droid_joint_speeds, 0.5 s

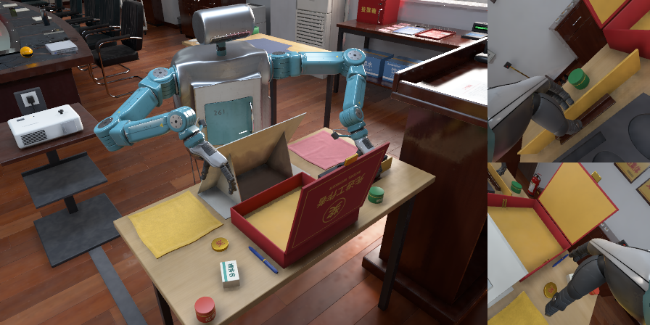R joints 79 46 -60 108 67 -74 22, 543 -160 201, 0 0 -100, 82 57 0, 96, tips 15 -12 123, 21 106 124, 4 106 125. L joints 104 79 -121 113 39 -49 78, 484 426 49, 0 0 -100, -95 -32 0, 35, tips 15 -22 124, 21 -72 125, 4 -71 125. Torso joints 260. Base. Camera 1459 -349 854, -81 24 -53, 32 95 -5

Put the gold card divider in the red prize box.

[0.00, 0.00, 0.00, 0.00, 0.00, 0.00, 0.00, 0.00, 0.000, 0.000, 0.000, 0.000, 0.000, 0.000, 0.000, 0.000, 0.000, -0.01, -0.01, 0.00, -0.01, -0.01, 0.01, 0.01, 0.73, 0.000, -0.010, 0.000, 0.000, 0.008, 0.000, 0.000, 0.008, 0.000, 0.000, 0.000, 0.000, 0.000]
